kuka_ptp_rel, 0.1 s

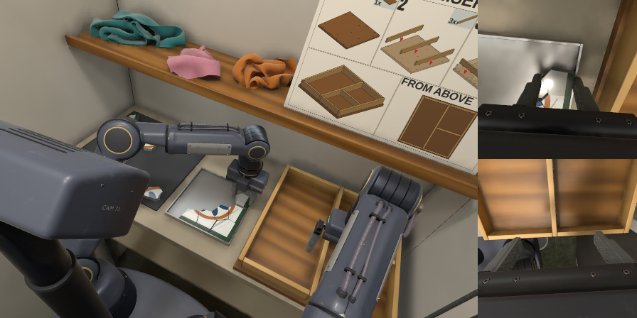R joints 1 -14 -2 86 -21 105 -9, 279 -362 173, 0 0 -100, 0 -100 0, 110. L joints -27 46 32 68 -34 89 59, 436 -93 32, 0 0 -100, -2 -100 0, 47. Torso joints 305. Base. Camera -87 -225 717, 68 21 -70, 41 -91 12

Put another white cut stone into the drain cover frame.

L: PTP_REL {A1 0.02, A2 0.10, A3 -0.06, A4 0.19, A5 -0.04, A6 -0.28, A7 0.08}
L: GRIP(43.6)
